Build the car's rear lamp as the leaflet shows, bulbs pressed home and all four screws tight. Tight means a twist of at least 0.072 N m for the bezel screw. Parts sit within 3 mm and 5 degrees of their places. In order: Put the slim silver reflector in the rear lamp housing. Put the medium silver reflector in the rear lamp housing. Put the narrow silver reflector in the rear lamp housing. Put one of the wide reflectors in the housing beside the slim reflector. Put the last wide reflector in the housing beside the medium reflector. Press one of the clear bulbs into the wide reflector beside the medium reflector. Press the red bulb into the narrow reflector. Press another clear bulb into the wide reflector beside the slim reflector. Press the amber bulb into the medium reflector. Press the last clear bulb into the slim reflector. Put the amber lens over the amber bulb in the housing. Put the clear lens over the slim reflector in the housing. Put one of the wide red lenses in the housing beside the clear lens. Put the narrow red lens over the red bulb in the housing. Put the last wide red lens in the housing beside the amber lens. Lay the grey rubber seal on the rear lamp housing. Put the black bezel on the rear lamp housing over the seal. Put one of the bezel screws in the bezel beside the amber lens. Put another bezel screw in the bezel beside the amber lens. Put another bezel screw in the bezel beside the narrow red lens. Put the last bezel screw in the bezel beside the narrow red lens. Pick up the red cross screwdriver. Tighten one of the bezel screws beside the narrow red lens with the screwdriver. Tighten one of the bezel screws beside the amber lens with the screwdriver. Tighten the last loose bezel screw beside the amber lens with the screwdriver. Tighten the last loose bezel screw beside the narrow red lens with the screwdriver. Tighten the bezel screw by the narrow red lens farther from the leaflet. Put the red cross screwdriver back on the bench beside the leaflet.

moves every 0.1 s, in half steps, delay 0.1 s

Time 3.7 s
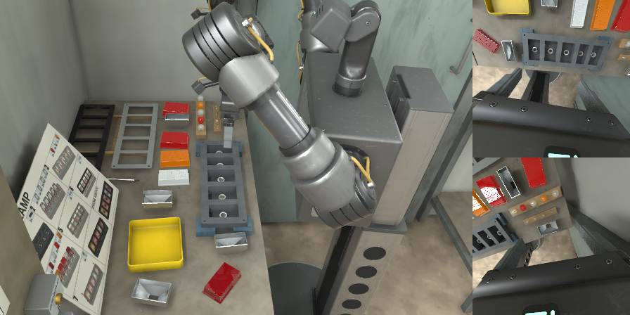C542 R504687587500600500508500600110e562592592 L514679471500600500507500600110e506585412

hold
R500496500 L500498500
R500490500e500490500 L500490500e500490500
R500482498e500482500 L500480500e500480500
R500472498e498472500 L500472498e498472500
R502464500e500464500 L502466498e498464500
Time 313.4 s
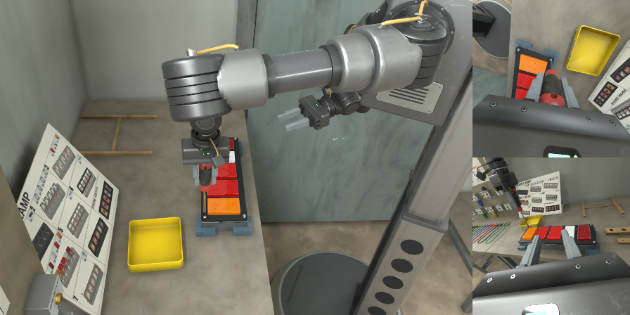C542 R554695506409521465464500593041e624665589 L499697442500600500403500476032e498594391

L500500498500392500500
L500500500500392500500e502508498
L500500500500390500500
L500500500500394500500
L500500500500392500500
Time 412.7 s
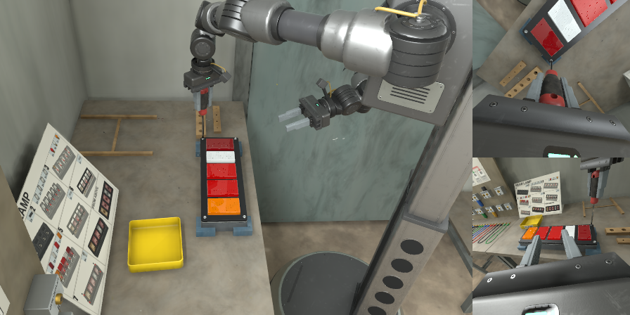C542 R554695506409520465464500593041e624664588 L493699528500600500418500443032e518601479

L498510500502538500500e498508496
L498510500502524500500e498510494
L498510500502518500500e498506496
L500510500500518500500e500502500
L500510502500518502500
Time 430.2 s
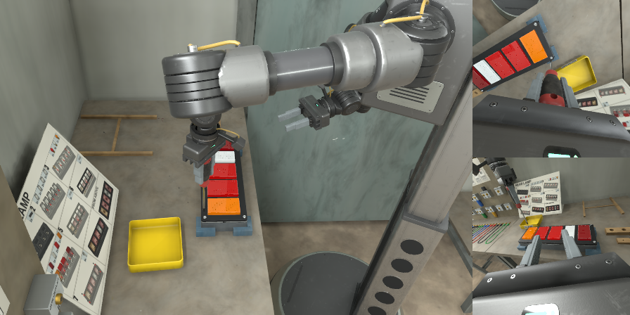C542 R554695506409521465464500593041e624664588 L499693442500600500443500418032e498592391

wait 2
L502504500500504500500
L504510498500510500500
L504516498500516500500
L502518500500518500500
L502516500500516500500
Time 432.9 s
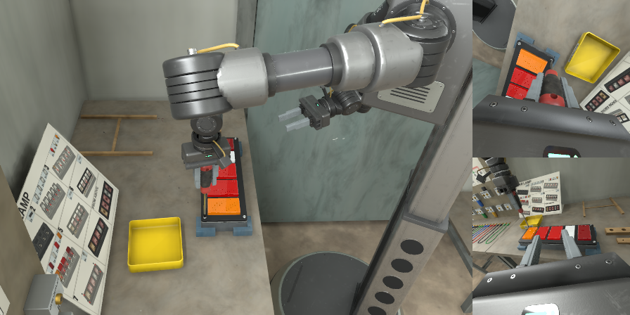C542 R554695506409520465464500593041e624664588 L499699442500600500405500469032e497594393

L500510498500518500500
L498500500500500500500
hold
hold
hold
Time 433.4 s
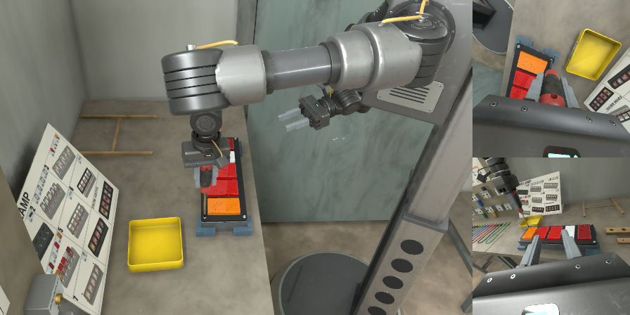C542 R554695506409521465464500593041e624664588 L499699443500600499403500475032e497593394

hold
hold
L498492498500492500500
L498484498502486500500
L500478498500490502500
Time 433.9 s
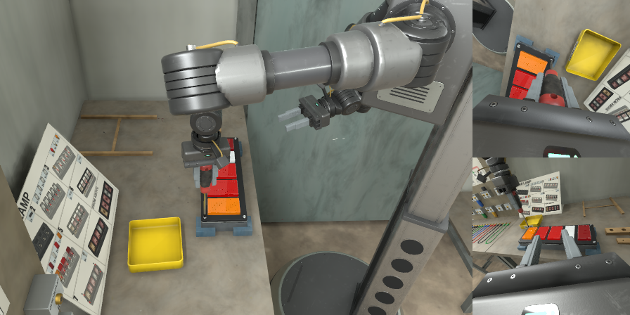C542 R554695506409521465464500593041e624664588 L499699443500600499404500473032e497593394

L504476500
L512478503500500500500
L520484503
L534490502500502500500
L546496503500504500500
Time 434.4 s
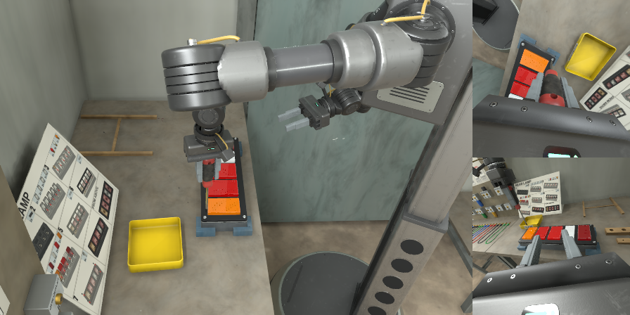C542 R554695506409520465464500593041e624664588 L501693443499600500405499469032e497590392

L562500504500506500500
L574500505500508498500
L572500506500506498500
L562500506500504500500
L546500505500504500500
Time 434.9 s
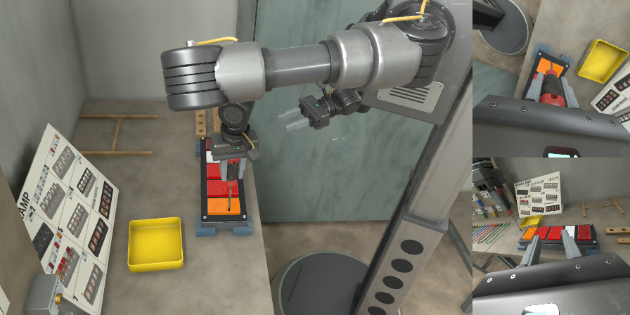C542 R554695506409521465464500593041e624664588 L518693443500600500403500474032e497593395

L530500502e495500520
L518500501500502498500
L512500501500502500500
hold
hold
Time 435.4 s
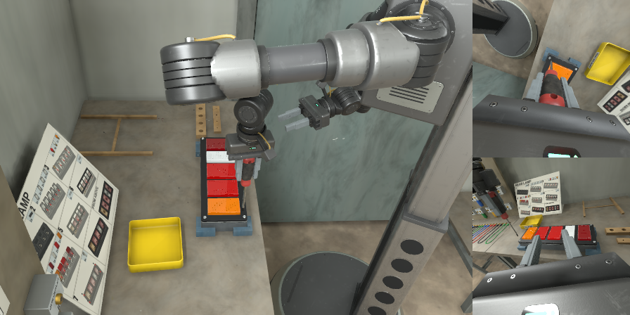C542 R554695506409521465464500593041e624665588 L526693444500600500403500476032e496594400

hold
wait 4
L502504500500502500500
L504510500500506500500
L504516500500510500500
L504520500500512500500
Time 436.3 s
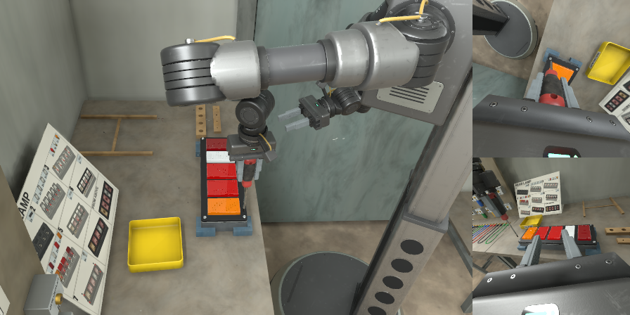C542 R554695506409521465464500593041e624665588 L526694444500600500402500479032e496595401

L504518500500512500500
L504514500500508500500
L502510500500504500500
L502508500
L500510500
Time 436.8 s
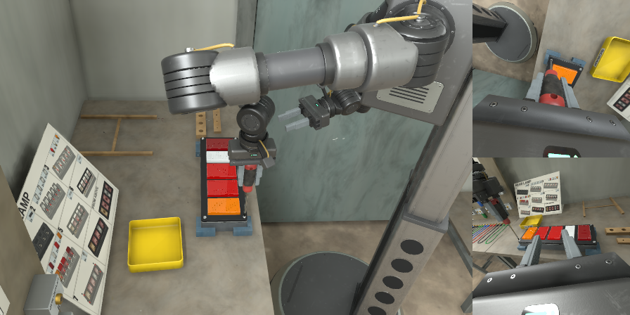C542 R554695506409521465464500593041e624665588 L527698444500600500401500487032e496599401

L500512498
L500510498
hold
hold
L498510498500520498500
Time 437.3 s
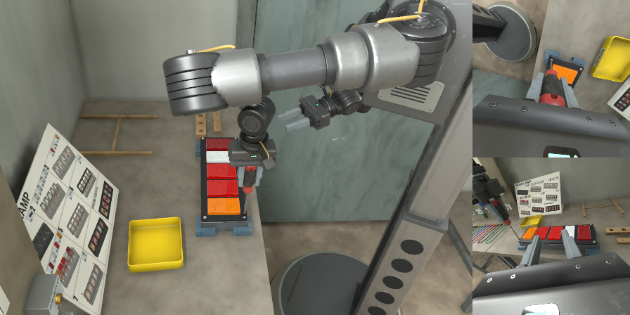C542 R554695506409520465464500593041e624664588 L527699444499600500401499487032e496599401

L500510498500540498500
L500510498500546500500
L502510498500546500500
L500510498500534500500
L500510498500524498500
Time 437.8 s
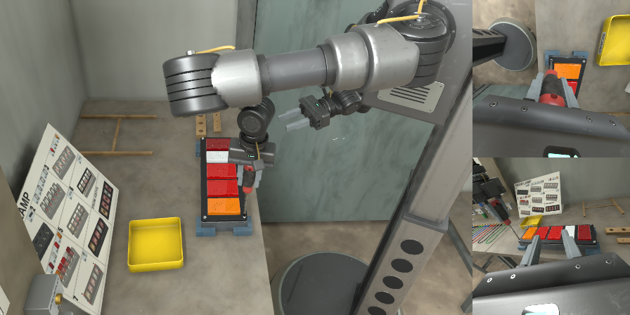C542 R554695506409520465464500593041e624665588 L527699444499600500401499517032e496600401

L500510498498518498500e498502506
L500510498498516500500e496500508
L500510498500518500500
L500510498500518500500
L500510498500516498500
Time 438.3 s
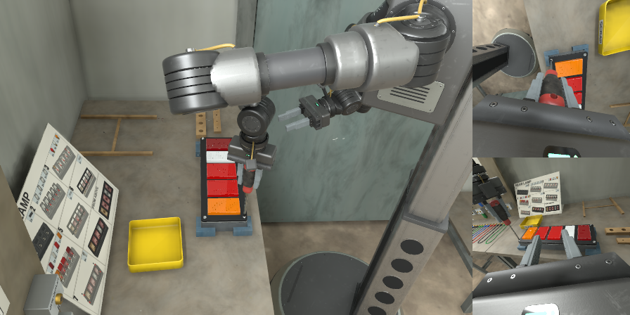C542 R554695506409520465464500593041e624664588 L527699444499600500406499534032e496599401

L500510498500516498500
L498500500500500500500
hold
hold
hold
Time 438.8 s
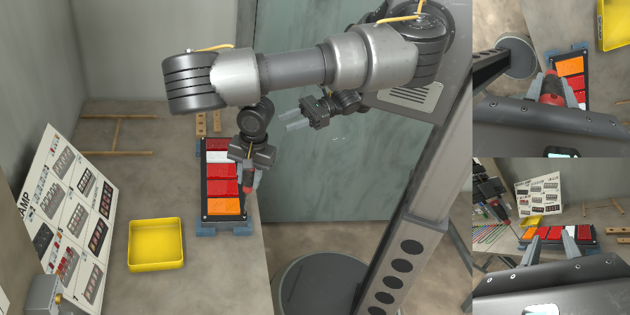C542 R554695506409521465464500593041e624665588 L527699444500600500408500539032e496599401

hold
L502494500500492500500
L502484498500486500500
L502474500500488500500
L502468502500496500500
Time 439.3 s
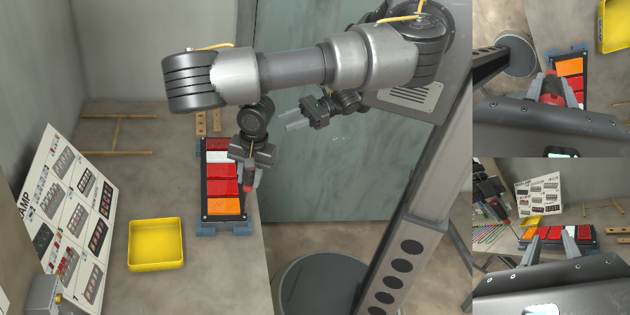C542 R554695506409521465464500593041e624664588 L527698444500600500406500534032e496598401

L502458504
L502454506500502498500
L501466518502506494500
L502484528505510490500
L504500538507514486500
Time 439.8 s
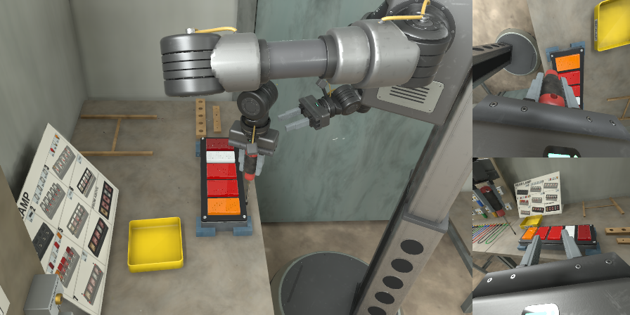C542 R554695506409520465464500593041e624664588 L528688446502600501406501534032e495590402

L507508546509518481500
L510510558511520479500e497510516
L510510568515522477500
L508510572517524477500
L508512570517524477500
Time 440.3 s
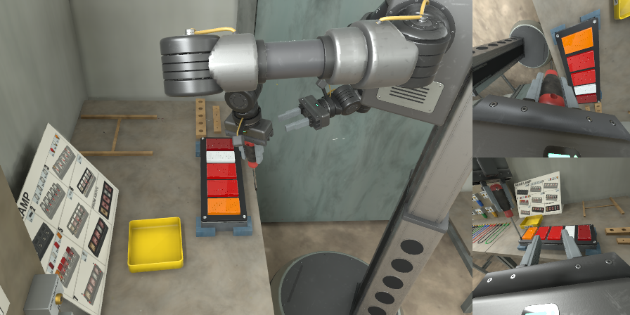C542 R554695506409521465464500593041e624664588 L530690461522597508416515553032e495594406

L510512568519524477500
L512514567521522477500
L510514568521522479500
L508512568521522479500
L508510570523522479500
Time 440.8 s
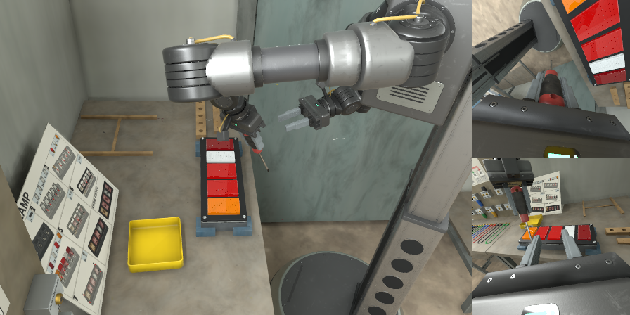C542 R554695506409521465464500593041e624664588 L533693478543589516432520570032e495601413

L508508568525520480500
L508508558523516483500
L507506550519514485500
L506504536513510489500
L504502526510506493500
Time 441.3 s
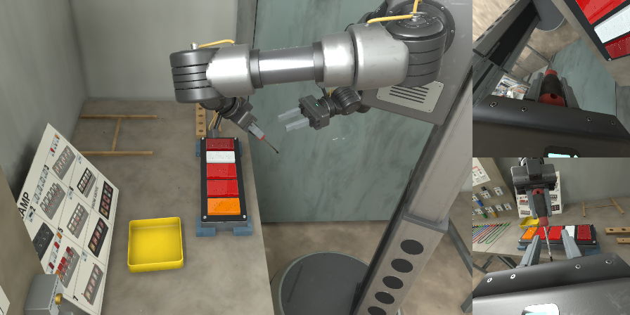C542 R554695506409521465464500593041e624664588 L535695495562575523449515585032e497608425

R502500502 L503502516506504496500
R504500502 L503500510504502498500
L502500504
hold
hold
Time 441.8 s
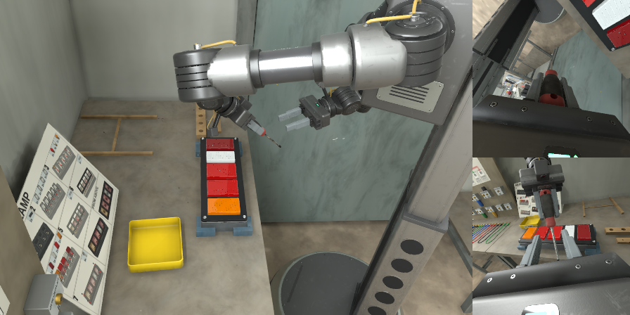C542 R554695506409521465464500593041e624664589 L536696499565572525453512587032e497610428

hold
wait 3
R490502497
R477504491500500502500
R463508484
R453510479500500502500
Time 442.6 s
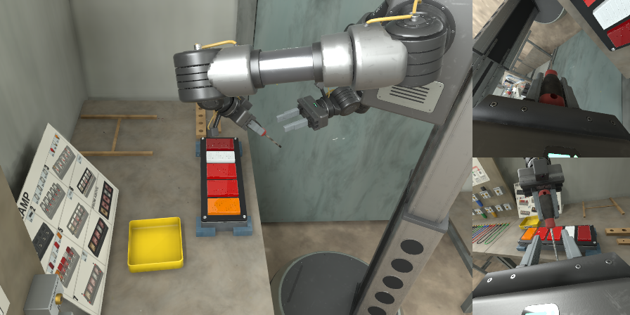C542 R552696506409520465464500593041e622665588 L536696499565572525453512587032e497610428

R449512479
R449510481
R461508484e465498482
R471506490
R482504493
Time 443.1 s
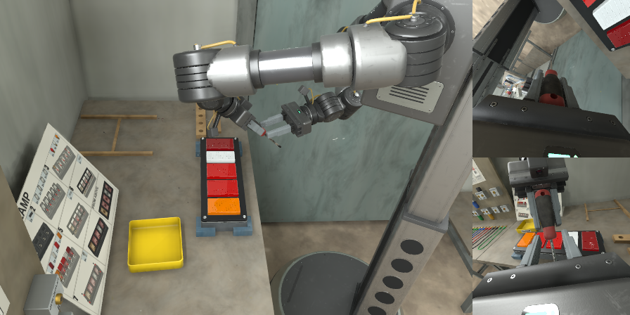C542 R539699501408519465464500593041e614666582 L536696499565572525453512587032e497610428

R490502495
hold
hold
R502500500500500500473
hold
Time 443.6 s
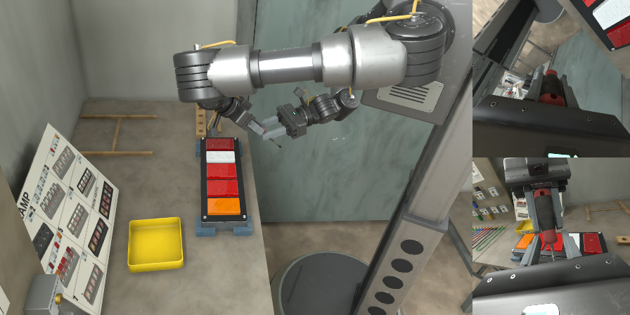C542 R536699499408519465464500593041e611665581 L536696499565572525453512587032e497610428

hold
hold
hold
hold
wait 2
L500500498500500498520
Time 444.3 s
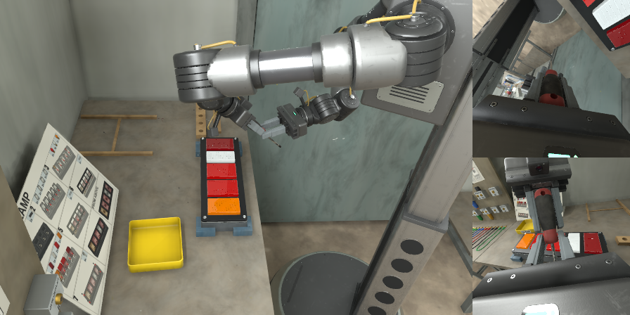C542 R537699499408519465464500593027e611665581 L536696499565572525452512587032e497610428

hold
hold
R500498500
L496494498
L488486497
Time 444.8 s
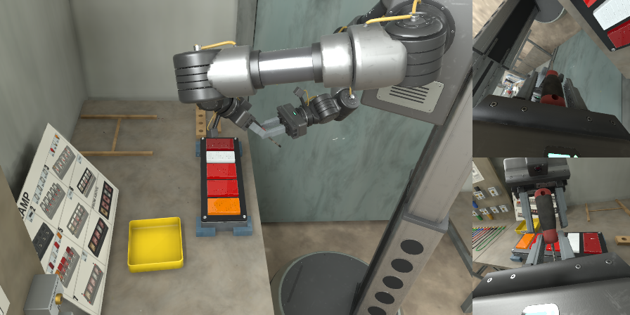C542 R536699500408519465464500593027e611665581 L536696499566571525453513587052e497611428

L477476491
L465464486
L455452481
L449444479
L453440481
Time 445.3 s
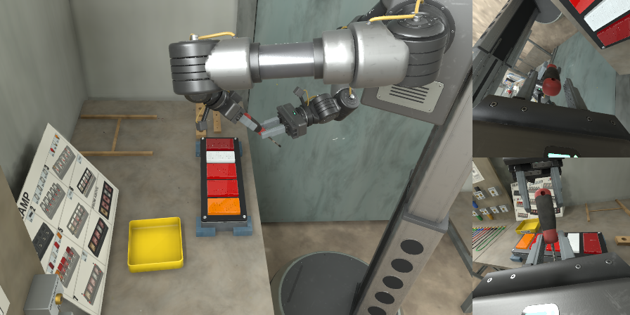C542 R536699500408519465464500593027e611665581 L527687495565571525452513587052e496604424

L461442484
L475444491
L490442497
L498448498
L500460498
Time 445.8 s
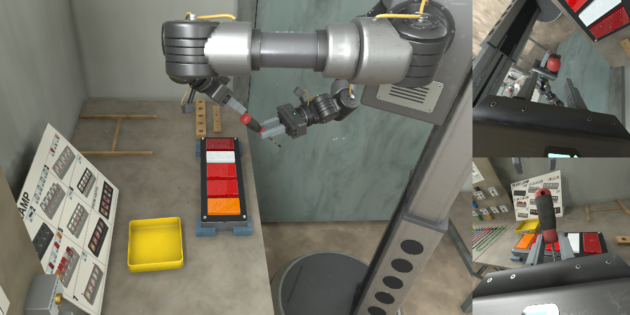C542 R536699500408519465464500593027e611665581 L519671493565571526452512587052e494593420

L500474498
L502482500
hold
L500496500
hold
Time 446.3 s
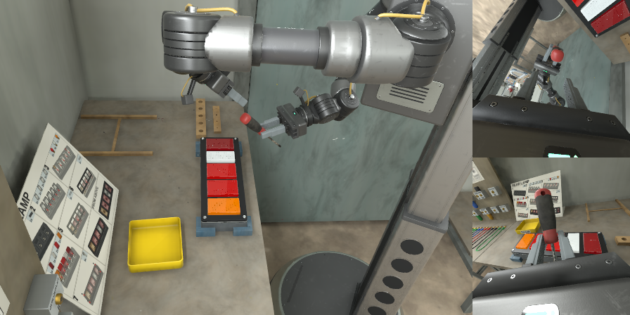C542 R536699500408519465464500593027e611665581 L520666492566571525453513587052e494588418

L500500500
hold
B501500503
B506500512
B512500525
R496502498 B518501538
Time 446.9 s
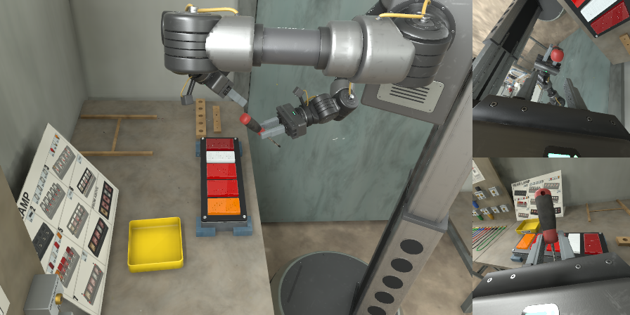C542 R536699499409519464463500593027e609665581 L519666491565571526451513586052e494588417

L494502496500500500500 B523501549
L494502496 B527501557
B531502566
R500498498 L500500498 B534502572
B535503575
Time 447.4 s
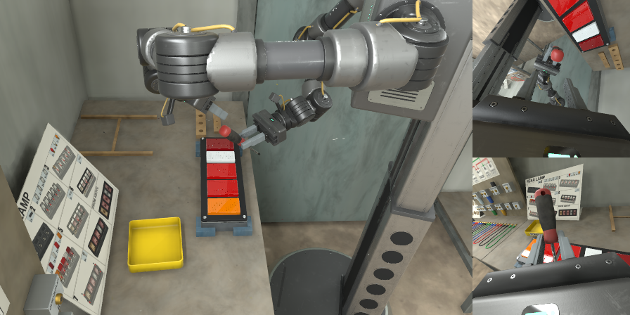C542 R519699484418519447446500584027e576666578 L504666473559571538436513576052e494588396

B535503575
B534502572
B533502567
B530502563
B525502554
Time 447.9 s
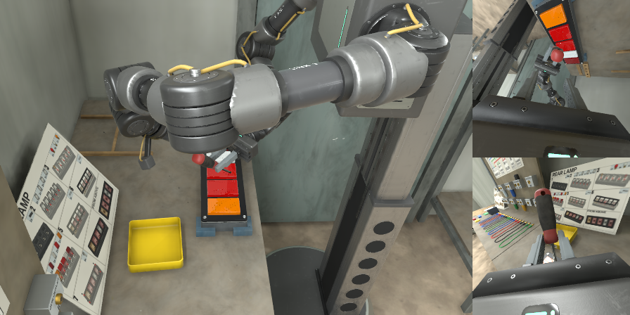C542 R501699457435519426425500566027e530666564 L490666443546571553417513555052e502588366

L504498502 B520501543
L503498502 B515501530
B509501519
L501498506
R501498506 L501498506
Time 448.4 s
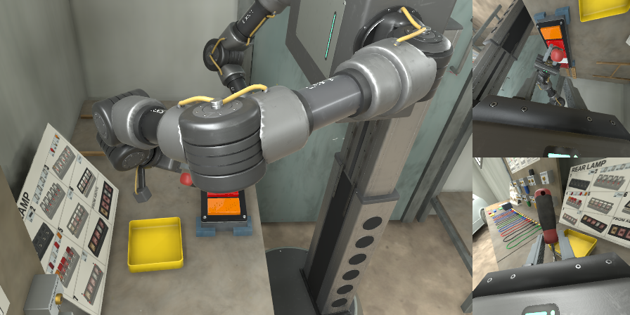C542 R495699441447519417416500554027e507666551 L486666425538571559410513542052e509588351

hold
hold
hold
R493502503502502497500 B500500500
R486504510504504493500
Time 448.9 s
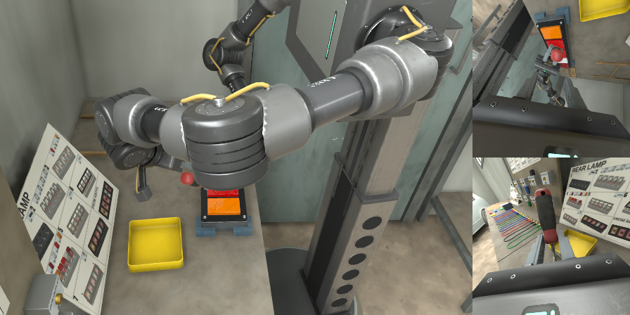C542 R495699442447519417416500554027e507665552 L486666426538571559410513542052e509588351

R478508519508506488500
R471512526511510483500
R462514533513512480500
R458516532514514478500
R456516536515516476500e472474518
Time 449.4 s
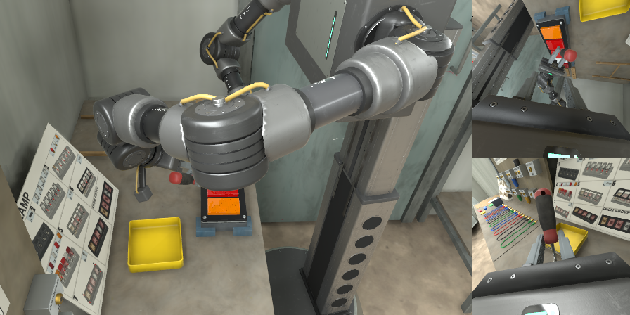C542 R489702447444532423420506560027e504662556 L486666426538571559410513542052e509588351

R454514537514518478500e471472515
R458516539516520479500e474472514
R457516541516520479500
R455516540515522481500
R456518538515522481500
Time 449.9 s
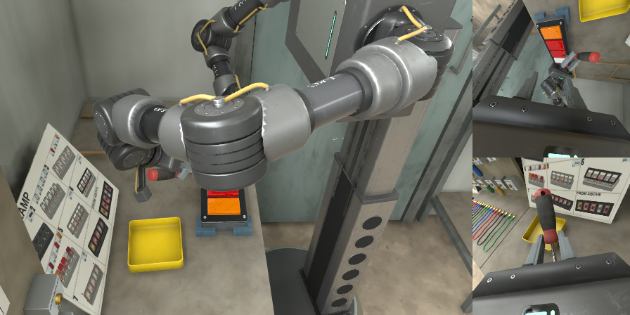C542 R477706458441553439434511574027e497655561 L486666426538571559410513542052e509588351

R456516538515522484500
R457514541515524484500
R458512539514526485500e489486510
R457512541514526485500e497494508
R455512540515526488500
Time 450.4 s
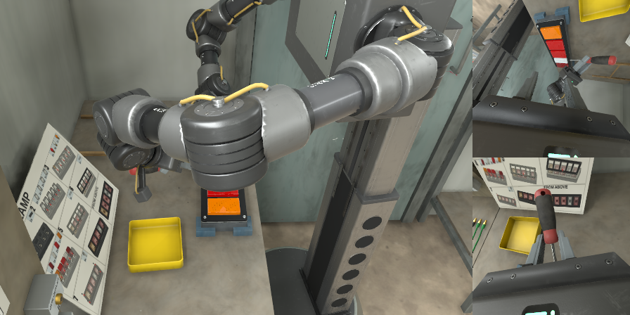C542 R465711468440569460453510588027e494650564 L486666426538571559410513542052e509588351

R457514541515526488500
R458514539514526490500
R454514542514526493500
R448518540515528495500
R439526539515528495500
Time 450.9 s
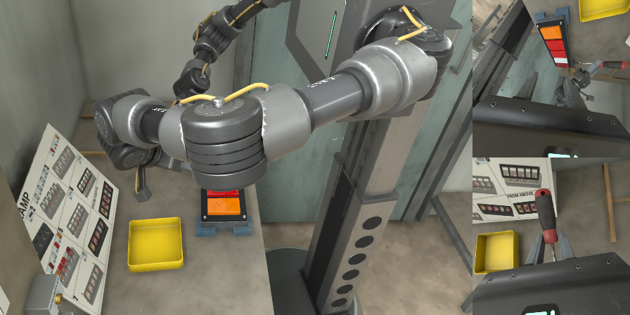C542 R453714479440579484477502597027e500656563 L486666426538571559410513542052e509588351

R427538532512522496500
R413548525508516498500e472490458
R410554513504508500500e462480456
R415556507e467482452
R428550504e474486455
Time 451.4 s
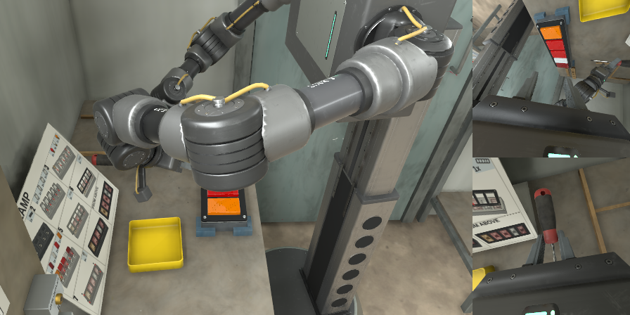C542 R433726487442581503495493600027e497657552 L486666426538571559410513542052e509588351

R446538503
R461538501
R475540498
R485532497
R491524499
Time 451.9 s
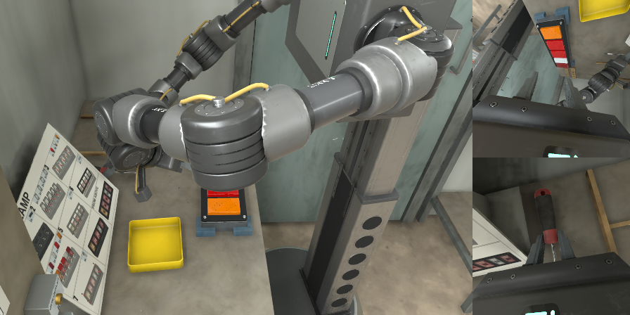C542 R419738489442581503495493600027e493656540 L486666426538571559410513542052e509588351

R497516501
R500510500
hold
R501502498
hold
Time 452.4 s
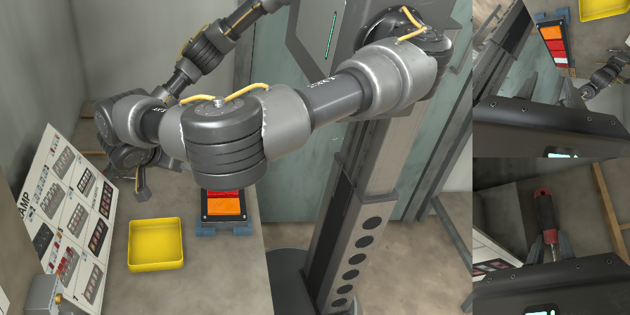C542 R418743489441581503494493600027e493656536 L486666426538571559410513542052e509588351

hold
R500500500
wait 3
R500500500500500500514
R500500500500500500512
hold
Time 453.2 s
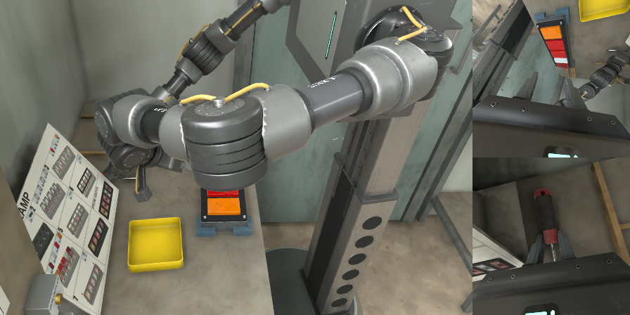C542 R418743488441581503494493600027e493656536 L486666426538571559410513542052e509588351

hold
R500500500
R506490502
R515478503
R529460502
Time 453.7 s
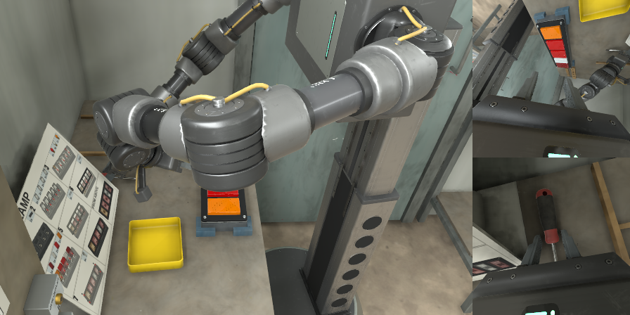C542 R419742488441581502494493600039e493656537 L486666426538571559410513542052e509588351

R542444501
R548424500
R547410497
R537406498e515504536
R526416500e517510518
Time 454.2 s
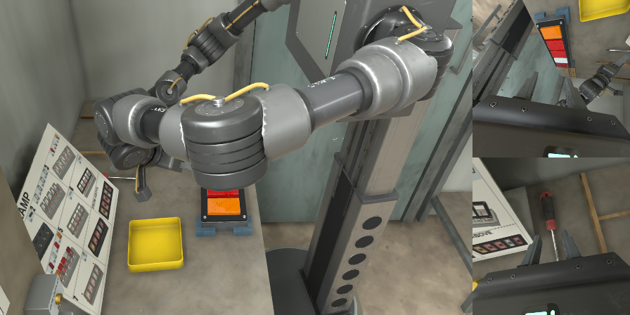C542 R429725488441581502494493600039e496657552 L486666426538571559410513542052e509588351

R519434500e518516505
R513456501e518516495
R507474500
R503484499
R501492498
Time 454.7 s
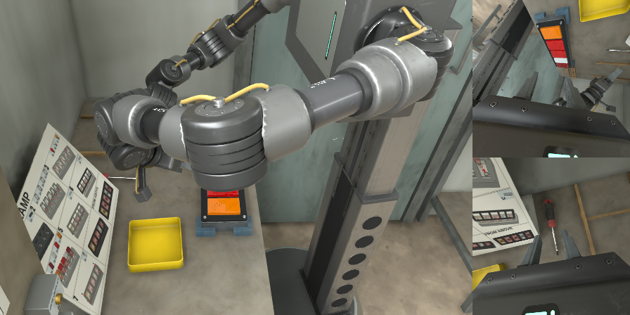C542 R434709488441581502494493600039e501660554 L486666426538571559410513542052e509588351

hold
hold
hold
hold
hold
